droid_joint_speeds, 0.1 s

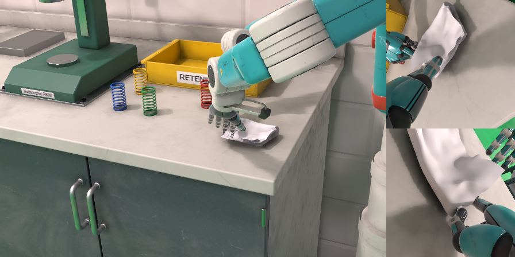R joints 61 16 -83 65 81 -56 -46, 351 -2 852, 0 -19 -98, 2 98 -19, 0, tips 21 55 58, 17 96 63, 3 27 42, -7 24 39, -14 25 36. L joints 78 64 -109 109 73 -36 -31, 306 175 889, 15 26 -95, -23 95 22, 19, tips 37 -69 49, 18 -95 64, 3 -101 68, -11 -97 63, -26 -82 55. Torso joints 428. Camera 6 912 1324, 39 -80 -45, -91 -42 -4

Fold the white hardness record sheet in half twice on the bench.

[-0.01, -0.01, 0.00, -0.02, 0.00, 0.01, -0.01, 1.00, 0.000, 0.000, 0.000, 0.000, 0.000, 0.000, 0.000, 0.000, 0.000, 0.000, 0.000, 0.000, 0.000, 0.000, 0.000, -0.01, -0.31, -0.28, -0.40, 0.44, 0.19, -0.19, 0.70, 0.000, 0.000, 0.000, 0.000, 0.000, 0.000, 0.000, 0.000, 0.000, 0.000, 0.000, 0.000, 0.000, 0.000, 0.000, 0.005]
